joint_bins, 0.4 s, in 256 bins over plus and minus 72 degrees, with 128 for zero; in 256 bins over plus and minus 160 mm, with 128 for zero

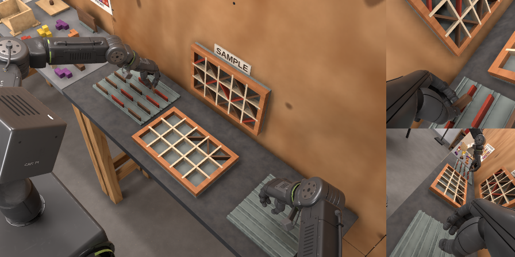R joints 96 64 -97 95 123 -65 -57, 500 -252 130, 0 0 -100, 17 99 0, 14, tips 13 26 104, 20 53 105, 5 53 105, -9 33 55, -17 33 50. L joints 101 60 -116 84 96 -36 5, 608 339 71, 0 -3 -100, -95 31 -1, 1, tips 12 -33 105, 20 -46 105, 4 -47 105, -8 -35 48, -18 -34 43. Torso joints 703. Base. Camera 41 -435 995, 45 45 -78, 71 -70 0

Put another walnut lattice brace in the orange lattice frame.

128 128 128 128 128 128 128 45 128 128 128 128 128 128 128 128 128 128 128 128 128 128 128 126 118 130 138 127 132 127 0 128 128 128 128 128 128 128 128 128 128 128 128 128 128 128 128 128 128 128
